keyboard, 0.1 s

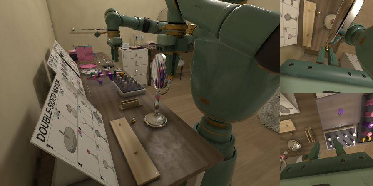R -141 206 835, 0 100 0, -45 0 89, 45. L 113 163 495, -1 100 0, 90 1 44, 12. Camera 459, 1 45 89, 100 -2 0

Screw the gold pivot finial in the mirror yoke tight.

L> z15
